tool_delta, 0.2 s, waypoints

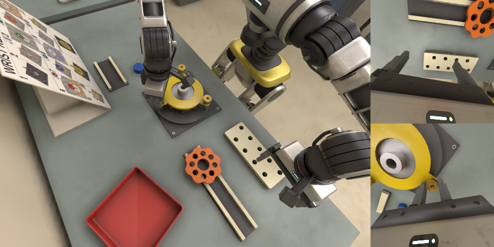R -41 483 330, 0 100 0, -17 0 -99, 29. L 270 450 81, 0 100 0, -45 0 89, 110. Base. Camera 566, 7 89 45, 100 -8 0

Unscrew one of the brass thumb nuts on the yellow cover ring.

R500500500500500446471 B500500500
